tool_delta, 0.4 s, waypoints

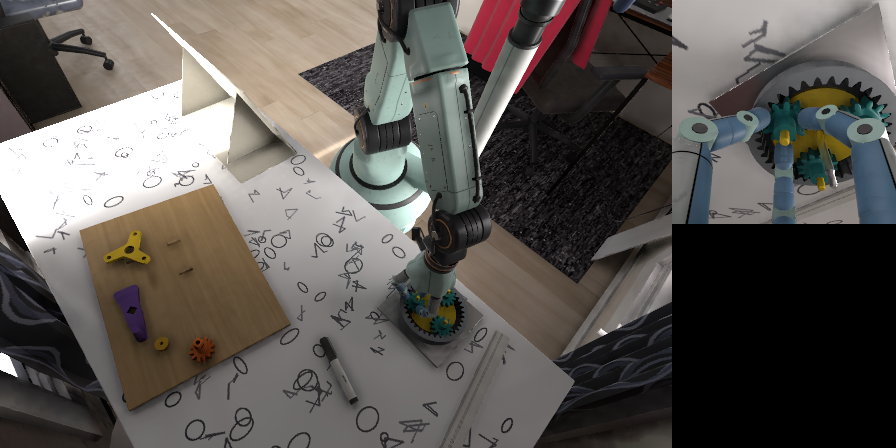R 238 709 337, -1 100 -3, 96 0 -29, 29, tips 0 -22 146, 19 11 146, -20 11 146. Base. Camera 753, 7 80 59, 100 -9 0

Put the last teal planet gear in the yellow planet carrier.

R500500488500500500504t500497501i503501501m498501501 B500500500
